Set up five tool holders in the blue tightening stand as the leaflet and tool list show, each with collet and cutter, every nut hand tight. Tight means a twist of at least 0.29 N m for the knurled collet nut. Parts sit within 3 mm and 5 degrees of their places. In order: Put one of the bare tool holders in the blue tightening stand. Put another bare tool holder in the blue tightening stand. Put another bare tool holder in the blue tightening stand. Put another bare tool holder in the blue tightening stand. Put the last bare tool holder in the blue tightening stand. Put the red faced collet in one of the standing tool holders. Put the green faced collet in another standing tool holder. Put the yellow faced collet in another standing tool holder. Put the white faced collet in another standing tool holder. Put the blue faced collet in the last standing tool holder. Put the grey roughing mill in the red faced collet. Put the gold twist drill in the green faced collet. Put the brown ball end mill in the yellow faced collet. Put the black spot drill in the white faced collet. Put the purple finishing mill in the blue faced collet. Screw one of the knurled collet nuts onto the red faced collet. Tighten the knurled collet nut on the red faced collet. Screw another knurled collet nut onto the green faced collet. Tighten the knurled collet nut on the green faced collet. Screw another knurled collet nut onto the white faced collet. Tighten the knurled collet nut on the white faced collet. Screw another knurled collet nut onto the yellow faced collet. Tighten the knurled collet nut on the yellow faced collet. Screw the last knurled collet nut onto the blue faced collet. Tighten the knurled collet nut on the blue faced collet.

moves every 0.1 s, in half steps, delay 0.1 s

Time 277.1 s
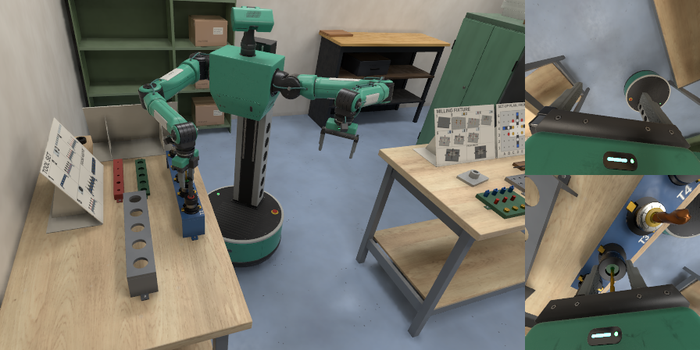C534 R442704533500600500551500586049e395650614 L586666546501600500407501537110e641626620

R500500506502604500500
R500500506502604500500
R500500506502606498500
R502500506502606498500
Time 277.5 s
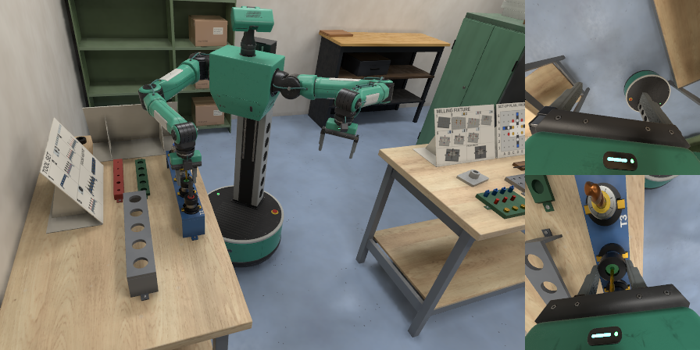C534 R442704532500600499597500526049e395651614 L586666546501600500407501537110e641626620

R502500506502604498500
R502500506502604498500
R504500506502604498500
R504500506502604498500
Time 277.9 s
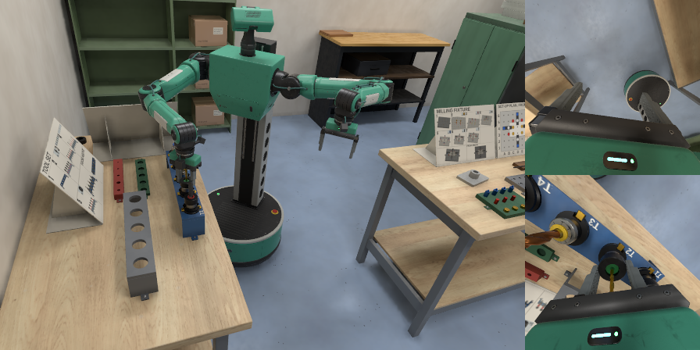C534 R442704532500600499587500451049e395652614 L586666546501600500407501537110e641626620

R504500506502606498500
R504500504502606498500
R504500504502604498500
R504500504502604498500
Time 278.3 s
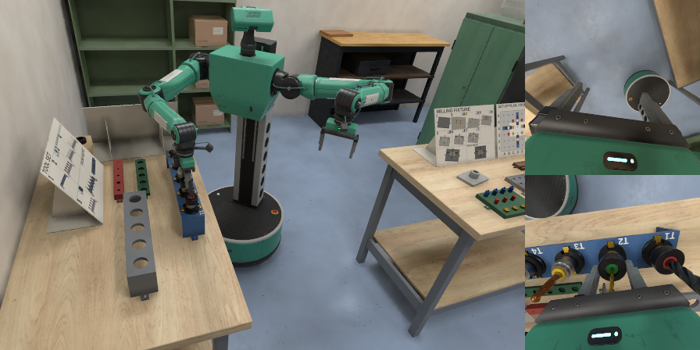C534 R441704533500600500528500404049e395653614 L586666546501600500407501537110e641626620

R504500504502604498500
R504500502502604498500
R504500502502598498510
R504500502500562498508
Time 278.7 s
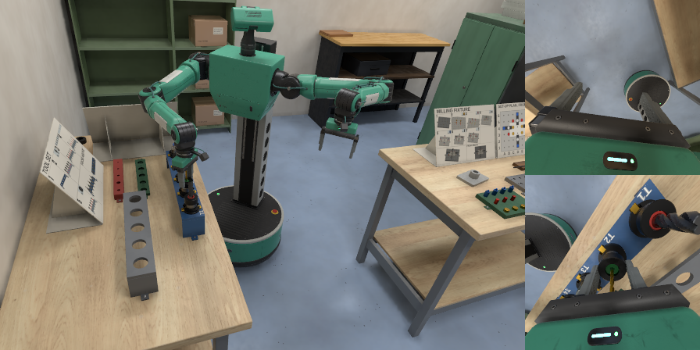C534 R441704533499600500454500411049e396654614 L586666546501600500407501537110e641626620

R504500502500524498500
hold
hold
hold
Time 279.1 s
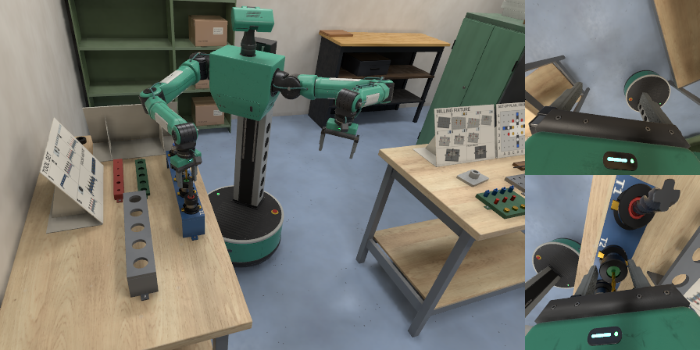C534 R442704533500600500431500427057e396655614 L586666546501600500407501537110e641626620

R498498502500454500500
R500498502500408500500
R500498502498392500500
R500498504498390500500
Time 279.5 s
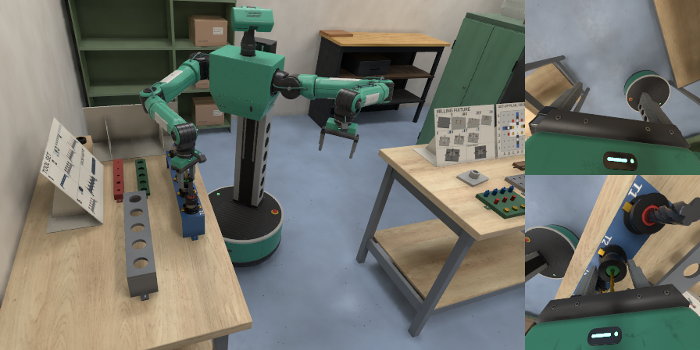C534 R442704533500600500458500409057e396654614 L586666546501600500407501537110e641626620

R498498504500388500500
R498498504500390500500
R500498502498390498500
R500496502498390498500
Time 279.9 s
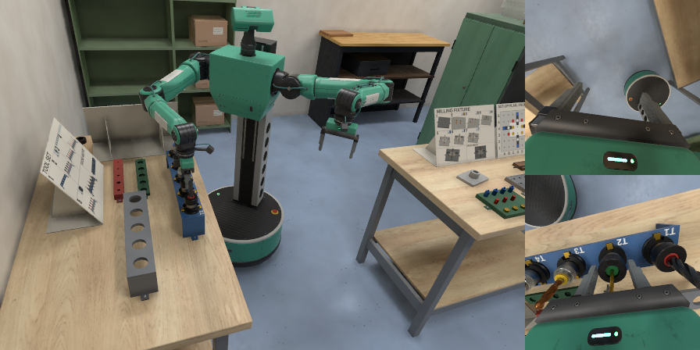C534 R442704533500600500538500407057e396653614 L586666546501600500407501537110e641626620

R498496504498390500500
R498498504498390500500
R500498504500390500500
R500498502500390500500
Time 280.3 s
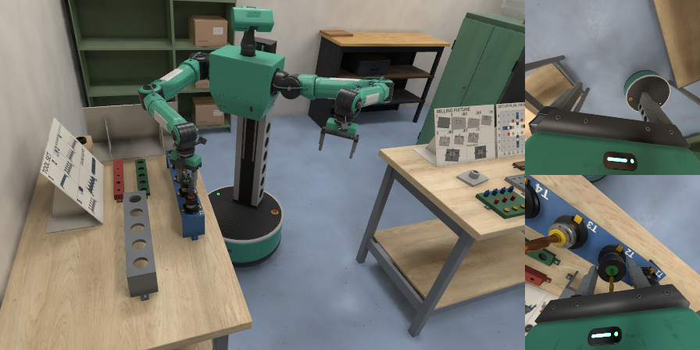C534 R442704533500600500594500465057e395651614 L586666546501600500407501537110e641626620

R500498502498388500500
R498498504498390498500
R498498504500390498500
R498498502500390500500
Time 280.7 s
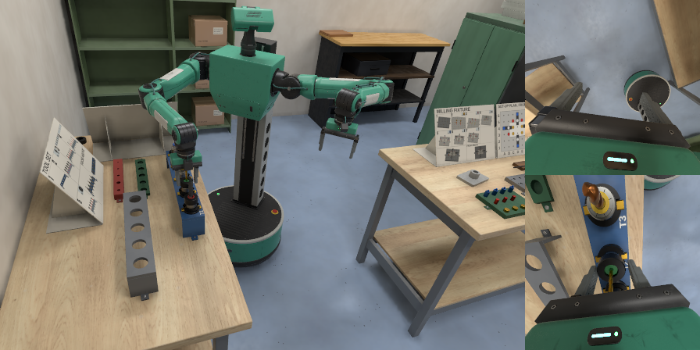C534 R442704533500600500589500545057e395650614 L586666546501600500407501537110e641626620

R500498502498390500500
R500498504498390498500e502506500
R498498504498390498500
R498498502500390500500
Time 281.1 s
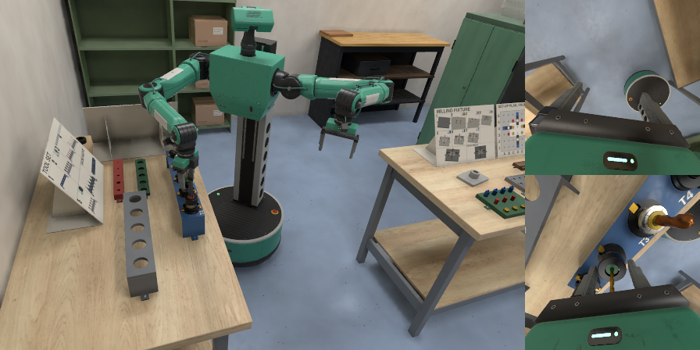C534 R442704533500600500528500596057e395650614 L586666546501600500407501537110e641626620

R500496502500390500500
R500498504498390500500
R500498504498390500500
R498498502500390500500
